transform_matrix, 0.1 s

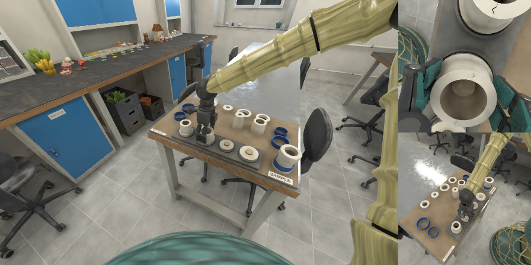R 652 -20 926, 0 0 -100, 89 -45 0, 75. Base. Camera 134 1 1401, 74 1 -67, 2 -100 0
matrix: 0.454 0.891 -0.003 0.652 0.891 -0.454 0.002 -0.020 0.001 -0.004 -1.000 0.926; gripper: 0.075
base: 0.000 0.000 0.000

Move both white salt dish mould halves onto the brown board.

matrix: 0.454 0.891 0.001 0.658 0.891 -0.454 0.003 -0.023 0.003 0.000 -1.000 0.945; gripper: 0.062
